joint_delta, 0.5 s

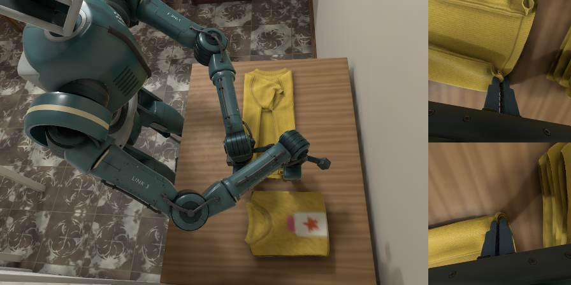R joints 57 26 -66 71 60 -85 41, 545 -168 18, 3 2 -100, -2 -100 -2, 3. L joints 66 -19 -93 56 66 -83 76, 406 -162 18, 3 5 -100, -1 -100 -5, 4. Torso joints 403. Base. Camera 476 -500 921, -18 43 -89, 98 8 -16

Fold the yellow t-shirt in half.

R517494512530509470520497 L526554521599505466533496 B500500500
